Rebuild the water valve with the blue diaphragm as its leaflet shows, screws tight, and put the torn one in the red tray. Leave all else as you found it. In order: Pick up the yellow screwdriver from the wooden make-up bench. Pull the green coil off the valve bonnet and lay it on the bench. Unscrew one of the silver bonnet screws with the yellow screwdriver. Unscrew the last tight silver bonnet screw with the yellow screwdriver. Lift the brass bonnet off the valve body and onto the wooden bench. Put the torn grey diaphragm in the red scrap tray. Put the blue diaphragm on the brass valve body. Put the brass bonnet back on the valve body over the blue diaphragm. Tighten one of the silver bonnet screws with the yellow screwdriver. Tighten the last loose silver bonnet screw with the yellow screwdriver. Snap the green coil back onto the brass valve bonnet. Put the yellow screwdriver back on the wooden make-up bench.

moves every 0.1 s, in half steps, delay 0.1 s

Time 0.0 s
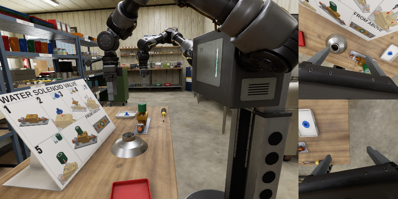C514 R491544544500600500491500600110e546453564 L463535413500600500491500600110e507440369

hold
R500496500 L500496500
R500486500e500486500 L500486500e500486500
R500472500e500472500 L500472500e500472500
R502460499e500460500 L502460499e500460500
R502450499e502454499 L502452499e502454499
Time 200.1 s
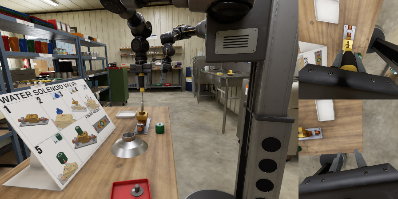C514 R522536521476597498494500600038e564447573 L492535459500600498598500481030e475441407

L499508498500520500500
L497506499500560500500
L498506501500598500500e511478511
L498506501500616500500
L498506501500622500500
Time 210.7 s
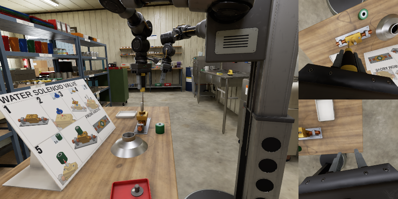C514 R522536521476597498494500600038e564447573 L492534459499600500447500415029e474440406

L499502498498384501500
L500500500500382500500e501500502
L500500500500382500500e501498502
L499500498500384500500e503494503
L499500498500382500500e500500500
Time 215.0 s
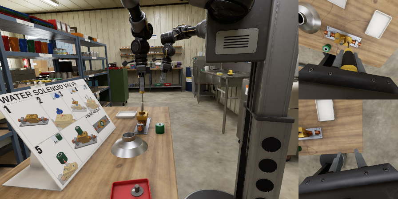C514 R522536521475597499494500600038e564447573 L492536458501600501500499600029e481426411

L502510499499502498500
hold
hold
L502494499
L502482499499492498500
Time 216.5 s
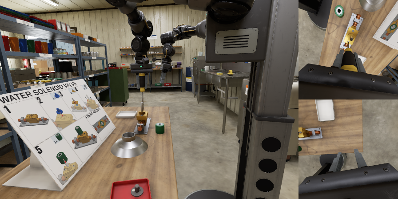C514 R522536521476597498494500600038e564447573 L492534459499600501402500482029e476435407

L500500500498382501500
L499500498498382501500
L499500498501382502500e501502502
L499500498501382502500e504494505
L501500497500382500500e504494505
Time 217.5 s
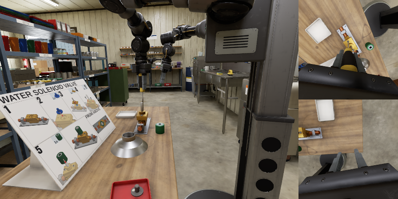C514 R522536521476597498494500600038e564447573 L491534458499600498572500430029e475440406

L502500499500384500500e499498498
L502500499500390500500
L502498499500430500500
L502500499500474500500
hold
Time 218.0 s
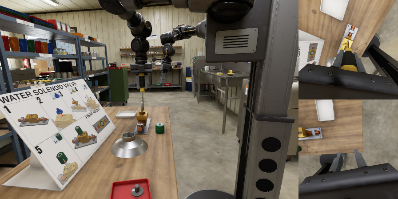C514 R522536521476597498494500600038e564447573 L492534458501600498600500508029e474441406

hold
hold
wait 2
L498500501500502500500
L496504501500504500500
L498512501
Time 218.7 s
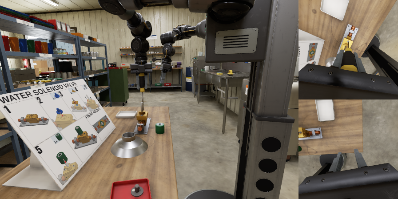C514 R522536521476597498494500600038e564447573 L492535458500600498600500507029e474442406

L500518500
L500512500500508500500
L499508498500522500500
L499508498500560500500e507484508
L498508501500598500500
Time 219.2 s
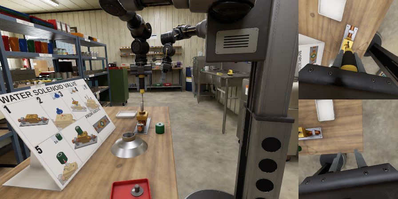C514 R523536521475597499494500600038e563447573 L492536458500600499600500494029e474443406

L498510501500616500500
L500510500500620500500
L500510500500622500500e514476514
L501510502500622500500e514476514
L501510502500620500500e514478514
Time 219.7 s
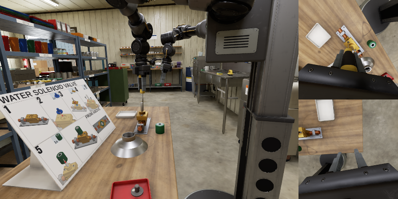C514 R523536521476597499494500600038e563448573 L491536459499600499543499410029e477436409

L500510500500622500500e514480514
L500510500500622500500e513480512
L500510500500620500500e510486509
L500510500500622500500e503498503
L500510500500620500500e501502502
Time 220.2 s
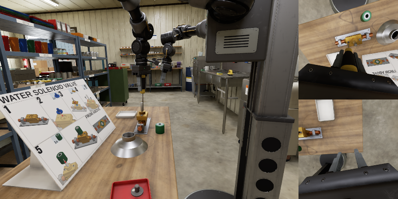C514 R523536521475597499494500600038e563447573 L492536459499600500438499422029e480429411

L499510498500622500500e497506499
L499510498500622500500e501500502
L500510500500622500500e498506501
L500510500500622500500e498506501
L499510498500622500500e495510498
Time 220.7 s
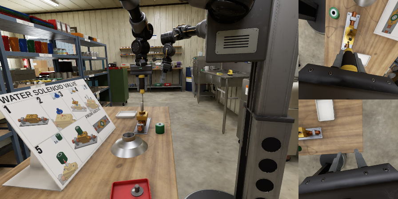C514 R523536521475597499494500600038e564447573 L492536459500600501402500522029e481428411

L499510498500620500500e498506501
L499510498500622500500e495510498
L499510498500614500500
L499510498500572500500
L499510498500526500500
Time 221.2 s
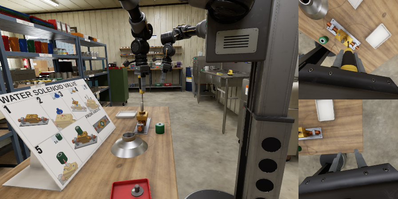C514 R523536521476597499494500600038e564447573 L492536459501600500470500595029e480428411

hold
hold
L499494498
L500482500500494500500
L500482500500452500500
L500490500500408500500
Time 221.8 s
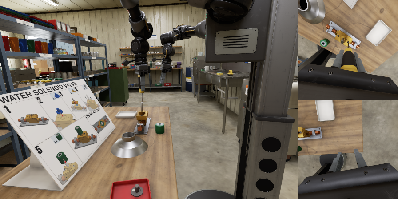C514 R522536521476597498494500600038e564448573 L492535459501600500473500596029e481427410

L501498502500386500500
L499502503500384500500
L500502500500384500500
L500502500501382502500e492520497
L500500500501382502500
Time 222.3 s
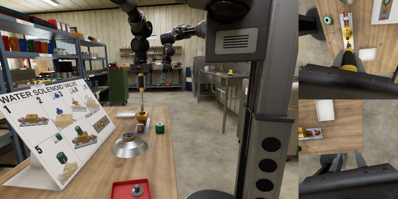C514 R522536521476597498494500600038e564447573 L492534459500600501405500531029e477433407

L500500500500382500500
L498500501500382500500
L497502499500382500500
L497502499500382500500
L499502498500382500500e501504504
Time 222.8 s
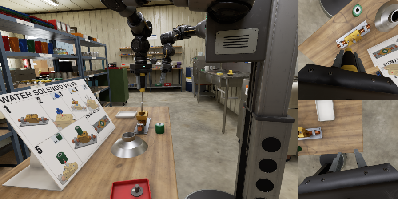C514 R522536521476597498494500600038e564447573 L491534459499600501429500430029e475439406

L501500497498384501500e505494507
L501498497498384501500e501500504
L502500499500384500500e500498500
L500500500501382502500
L499500498500382500500e503496503
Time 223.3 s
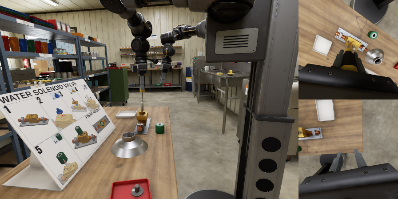C514 R522536521476597498494500600038e564447573 L491535459499600499529499404029e475440407

L499500498500382500500
L502498499500382500500e499498498
L502498499500384500500e499498498
L502498499500382500500e496506495
L501500497500390500500e499498496
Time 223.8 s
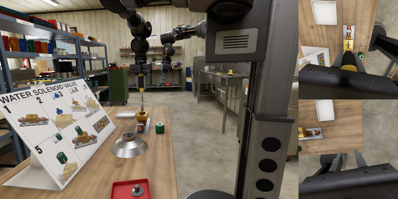C514 R522536521476597498494500600038e564447573 L491534459500600498598500482029e475440407

L499500498500430500500
L500500500500474500500
hold
hold
hold
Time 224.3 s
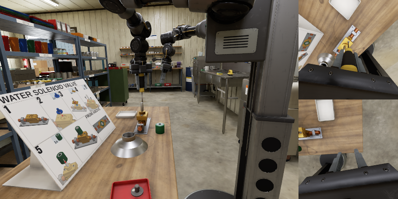C514 R522536521476597498494500600038e564448573 L491535458501600499594500534029e474440406

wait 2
L502502499500506500500
L502506499500512500500
L502514499
L502520499500504500500
L500514500500508500500
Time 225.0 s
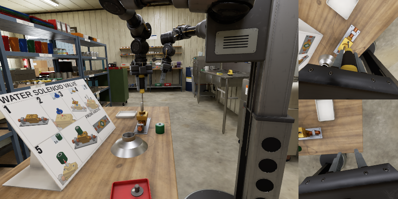C514 R522536521476597498494500600038e564447573 L492537458501600499596500529029e475441407

L500512500500522500500e501496502
L500512500500558500500e504490505
L500510500500592500500e507484508
L500510500500610500500e511480511
L498510501500614500500e511480511
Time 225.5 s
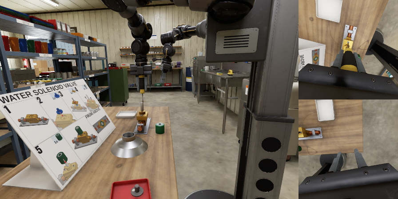C514 R523536521476597499494500600038e563448573 L492537458500600499598500480029e476439408

L500510500500614500500e510482509
L500510500500614500500e513480512
L500510500500614500500e513480512
L500510500499614498500e513480512
L500510500499614498500e514482514
